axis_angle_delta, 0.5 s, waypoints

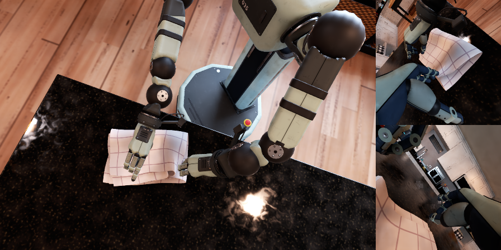R 634 271 981, 44 36 -82, 56 60 57, 23, tips 13 37 104, 17 87 105, 4 58 105, -10 58 102. L 481 354 1008, -18 9 -98, -86 47 20, 81, tips 13 10 103, 18 -88 105, 3 -89 105, -10 -90 102. Camera 664 410 1765, -25 -22 -94, -89 44 13

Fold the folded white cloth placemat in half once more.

right position: 0.0 0.0 0.0; gripper: 1.9; thumb: 0.0 0.0 0.0; index: 0.0 0.0 0.0; middle: 0.0 -1.0 0.0; ring: 0.0 -1.0 0.0
left position: 0.0 0.0 0.0; gripper: 8.0; thumb: 0.0 0.0 0.0; index: 0.0 -0.1 0.0; middle: 0.0 0.0 0.0; ring: 0.0 -0.1 0.0
